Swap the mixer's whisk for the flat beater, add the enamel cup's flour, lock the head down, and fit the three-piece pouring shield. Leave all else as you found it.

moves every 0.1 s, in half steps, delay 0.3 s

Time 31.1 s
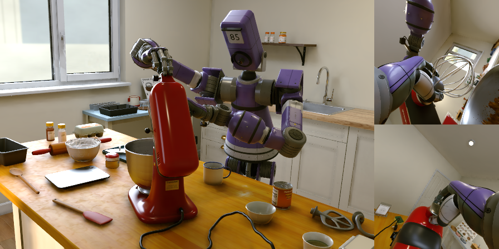C514 R482533548531572438523431432028t516520624i523563625m504563624r489543555e467529666 L487574582435540436558581492041t512481624i522421625m504429624r487429622e603598597

Rt506533490 L599546452539490476500e594462496
L588560445539490476500e581466502
L576572441538488477500e566474506
L562578439536488478500t502472492i498519496m500505499
L552586439536490478500t502475494i498517497m500504499r501502500
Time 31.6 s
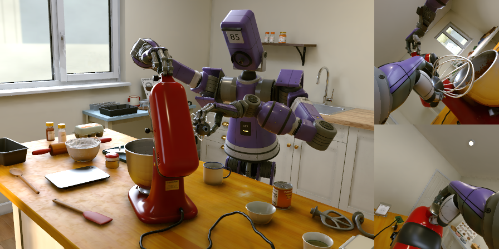C514 R482533548531572438523431432028t516520624i523563625m504563624r489543555e467529666 L516583575450572451571566525041t512481624i522421625m504429624r487429621e629588593

L541596438536490478500t503472492i499519496m500505499
L530604440537490480500t503469491i499521496m501506499r501503499
L518608444539492481500
L513606450538492484500m500506498
L505590464534494489500t504469491
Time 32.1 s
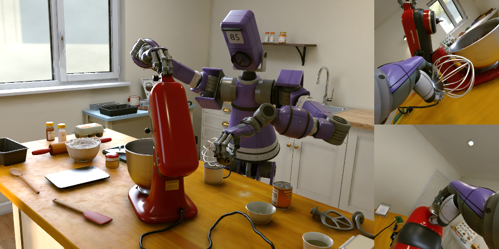C514 R482533548531572438523431432028t515520624i523563625m503563624r489543555e467529666 L533606560470592475578538550041t512481624i522421625m504429624r487429622e640585595

L502570479526498495500
L501556492514500499500e483512500
L502550499504500499500
L498536501t504472493i498519496m500505499r500501500
L500524500t504479495i498516497m500503499
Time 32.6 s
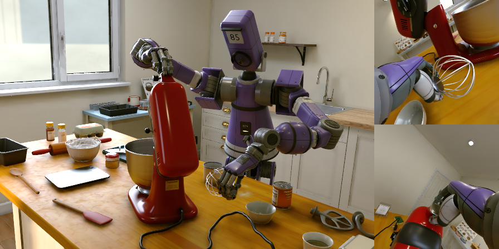C514 R482533548531572438523431432028t515520624i523563625m503563624r489543555e467529666 L536631550482598506578511562041t511481624i522421625m504429624r487429621e632589594

Rt506533491i498482493m502482490 L500510500
L501504502
hold
Lt503475494i498518497m500504499r501502500
Lt502480496i499514498
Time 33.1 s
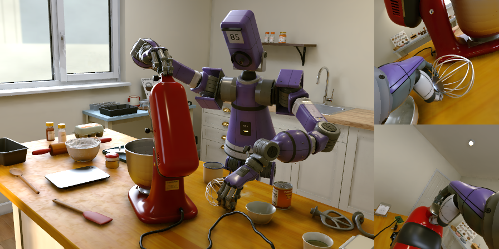C514 R482533548531572437523431432028t515520624i523563625m504563624r489543555e467529666 L537640550482598508578509562041t512481624i522421625m504429624r487429621e631591595

L500502500t501493499i500505500m500501500r500501500
L500504500t500501500i500499500m500499500r500499500
Lt500501500i500499500m500498500r500498500
Lt500502500i500498500m500497500r500497500
Lt500502500i500498500m500496500r500497500
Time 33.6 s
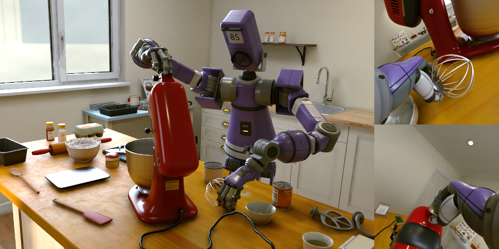C514 R481533548531572437523431432028t516520625i523563625m508563624r489543555e467529666 L536640550482598508578509562042t512482624i522420625m504429624r487429622e631591595

Lt501507500i500495500m500491501r501493500
Lt502510500i499490500m500485501r501484500
Lt503508500i499490499m500483501r501484499
Li498493499m499484501r501487499
Lm499488501r501492499
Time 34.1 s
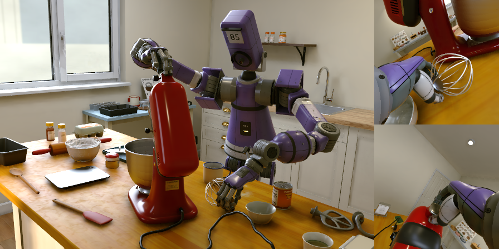C514 R481533548531572437523431432028t516520625i523563625m508563624r489543555e467529666 L537641550482598508578509562052t512487624i522414625m504424624r487423622e631592595

Lr502496499
Lt501503501i499499501m499490501r502496499
Lt500506501i499497501m499487501r502494499
Lm499487500
Lm498488500r502498500
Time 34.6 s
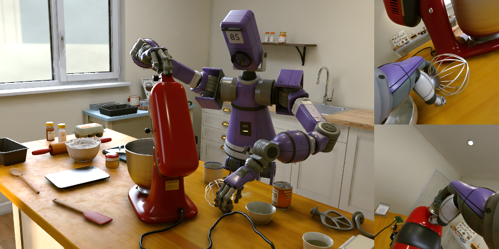C514 R481533548531572437523431432028t516520625i523563625m508563624r489543555e467529666 L536640550482598508578509562071t515493624i521403624m505410625r487406621e631592595

L502498499i500503501r501502501
L505480496i500504501r501504501
L508456491i501505501m497492499r501505501
L513434488i501506501m497493499r501506501
L519422489i501506501m497495499r501506501
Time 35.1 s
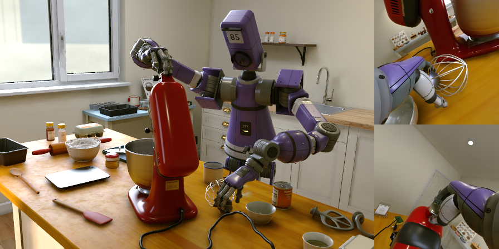C514 R481533548531572437523431432028t516520625i523563625m508563624r489543555e467529666 L537640550482598508578509562083t514499625i520398625m505405625r488400621e631591595

L523412488i500505501m498498500r501505500
L524414489i500502500m501506501r500502500
L517442493m502508501r499500500e511468494
L506480498i500502499r499499500
Li500502500m501504500
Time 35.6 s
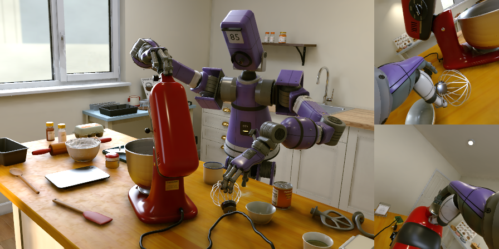C514 R481533548531572437523431432028t516520625i523563625m508563624r489543555e467529666 L541621547482598507578509562082t514499625i521405626m502399625r488408622e635585593

L500500500
hold
hold
hold
hold
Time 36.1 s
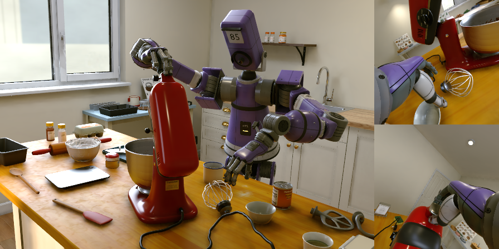C514 R481533548531572438523431432028t516520625i523563625m508563624r489543555e467529666 L543616546482598508578509562077t514499625i521407626m504407626r487407622e636581592

Rt506533490m497481489
hold
hold
Lt500502500i499497500m500507499r500502500
Lt500506500i497493500m500527490r500521496
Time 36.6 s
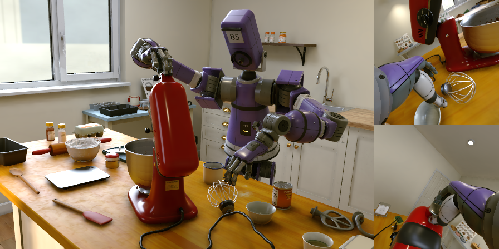C514 R481533548531572438523431432028t516520625i523563625m507563623r489543555e467529666 L543616546482598508578509562077t514499625i521407626m504407625r487407622e636580592

Lt500510499i495490499m501541471r501541481
Lt501511498i495491498m502540459r502548457
Li497494498m502523460r502532454
Lr502512465
Li500498499m500501491
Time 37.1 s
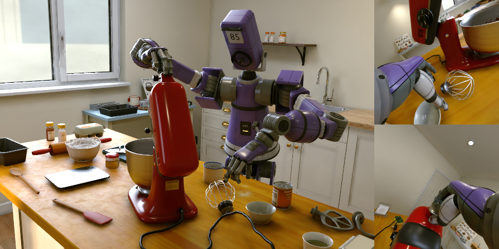C514 R481533548531572438523431432028t516520625i523563625m506563623r489543555e467529666 L543616546482598508578509562072t514507624i517398625m504442607r488439611e636580592

Lm500500497r500500493
Lr500500498
Lr500500499
hold
hold
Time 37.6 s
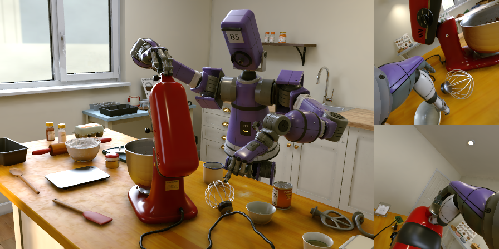C514 R481533548531572438523431432028t516520625i523563625m506563623r489543555e467529666 L543616546482598508578509562070t515512623i515398625m506456575r490460567e636581592

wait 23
L525502497502492499500t500495501i500501500
L556506491506484498500t500492501i500502500
L587506486506480498500t500491501i500503500
L604506483505480496500t500491501i500503499
L614504483504480495500i500505499
L614504483505484496500t500492500
L617506483502488496500t500489500i500508499
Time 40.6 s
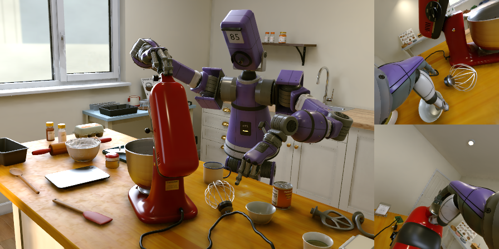C514 R481533548531572438523431432028t516520625i523563625m506563623r489543555e467529666 L553617544483598509572507569059t515505624i516405627m506457574r490460566e643580595

L613508484502490496500t500497500i500501500e562478536
L613510484500490497500t500487500i500513500m500500498r500500498
L614516483500490497500t500498500i500502500m501500500r500499500
L611522485500490497500t500492500i500507500m500500501r500500501
L608528488499488498500t500498500i500503500m500500501r500500501
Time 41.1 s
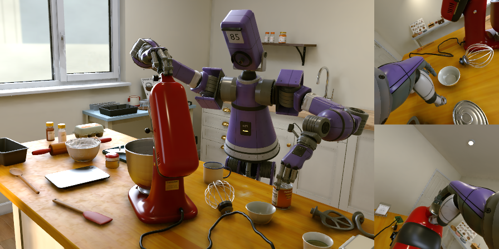C514 R481533548531572438523431432028t516520625i523563625m506563623r489543555e467529666 L583619540485598509562503579043t515492625i516413626m506457574r490460566e662576604

L584536493500486500500
L556538496500488500500t500501500i500501500
L526524498500492500500t501489498i501512498m500500498r500500498
L509508498t500499500i500501500m500500501r500500499
Li499499500m500500501r500500501
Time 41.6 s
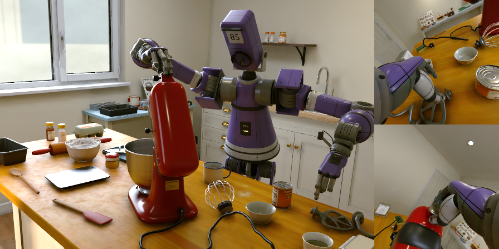C514 R481533548531572438523431432028t516520625i523563625m506563623r489543555e467529666 L611625537485599507553502585032t515486625i516421626m506457574r490460566e674573615

Lm500500501r500500501
L501504502t499501500i499499500
L497520502
L495538504t500499500
L494548505501500502500t500499500
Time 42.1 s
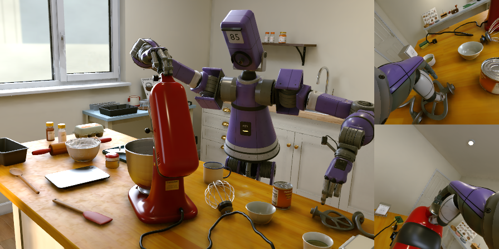C514 R481533548531572438523431432028t516520625i523563625m506563623r489543555e467529666 L614628536485599506550502587029t515484625i515423626m506457575r490460566e675573616

L494548505
L492542503
L494534502
L497528502
L497522502
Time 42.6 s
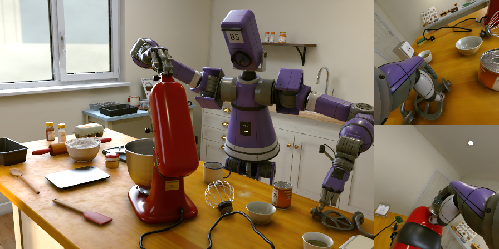C514 R481533548531572438523431432028t516520625i523563625m506563623r489543555e467529666 L613637537484598507550502587028t515483625i515423626m506457574r490460566e674576615

L498512501
hold
Rt506534490i498482492m499482490
Lt500497500i500504500
Lt500495500i500506500
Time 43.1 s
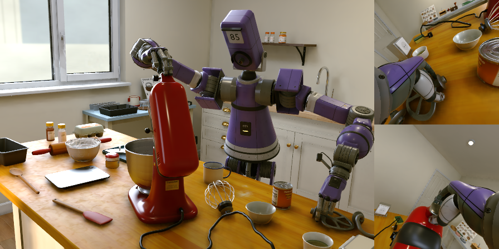C514 R481533548531572438523431432028t516520625i523563625m506563623r489543555e467529666 L612644537484598507550502587028t515483625i515423626m506457574r490460566e672578614

Lt500495500i500506500
Lt500495500i500506500
Lt500496500i500506500
Lt500495500i500506500
Lt500495500i500507500
Lt500495500i501507500
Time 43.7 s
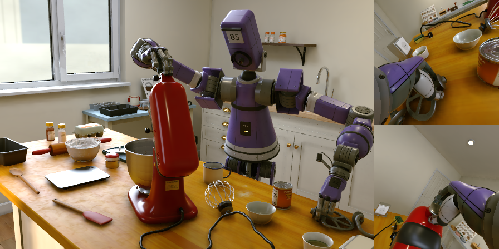C514 R481533548531572438523431431028t517520625i524563625m508563623r489543555e467529666 L612644537484599507550502587019t515477625i515430626m506457574r490460566e672578614

Lt500495500i501507500
Lt500495500i501507500
Lt500495500i501507500
Lt499494500i500507500
Lt499494499i500502499
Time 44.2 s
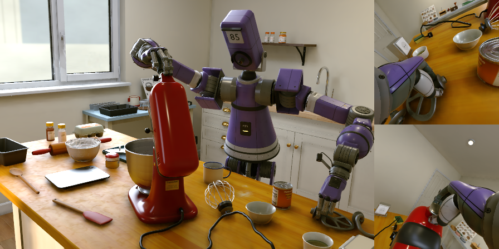C514 R481533548531572438523431431028t517520625i524563625m508563623r489543555e467529666 L612644537484599507550502587007t515471625i516440626m506457574r490460566e672578614

Lt500493498i501509497
Lt502481493i504521491m500500497r500500498
L500498500t503472488i506531485r500500497
L497488502t502480492i504522490m500500497
L494476505t501487495i503515494m500500497r500500497
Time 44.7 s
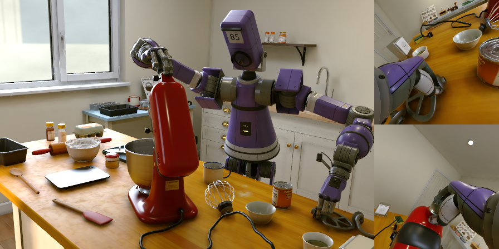C514 R481533548531572438523431431028t517520625i524563625m508563623r489543555e467529666 L612644537484599507550502587002t515467625i516444626m506457574r490460566e672578614

L494464505m500500497r500500497
L494456505i501511496m500500497
L494446505t502486496i501513495m500500497r500500497
L494440505m500500497
L492438506t502483494i502517493m500500497r500499497
